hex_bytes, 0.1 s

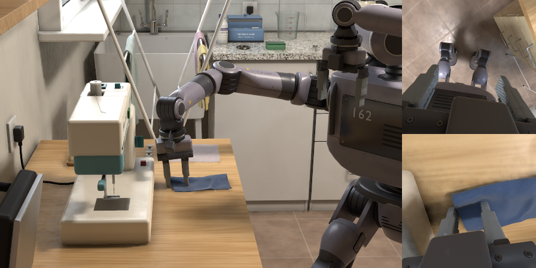R -61 696 1691, 8 100 0, 99 -8 13, 38. L 346 432 1591, 0 100 0, -74 0 68, 94. Camera 710, 0 31 95, 100 -1 0

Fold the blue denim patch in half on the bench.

7FF8008007FA80B806FFD800800800800800800000
